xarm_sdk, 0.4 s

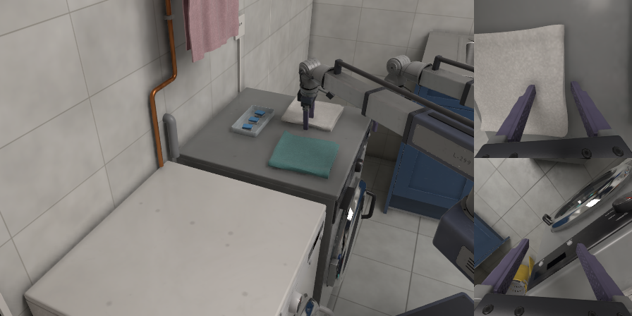R 655 2 864, 0 0 -100, 0 100 0, 80. L 780 257 871, 17 -16 -97, -69 68 -24, 59. Camera -420 965 1633, 78 -27 -56, -33 -94 -1
right.set_servo_cartesian([654.9, 2.5, 864.4, -180.0, 0.0, -180.0])
right.set_gripper_position(850)
left.set_servo_cartesian([780.3, 256.6, 871.3, -166.2, 0.2, -134.4])
left.set_gripper_position(627)

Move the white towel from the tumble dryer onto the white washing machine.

right.set_servo_cartesian([655.6, 2.8, 863.9, -180.0, 0.0, -180.0])
left.set_servo_cartesian([781.2, 259.0, 871.3, -165.6, 0.2, -134.3])
left.set_gripper_position(202)
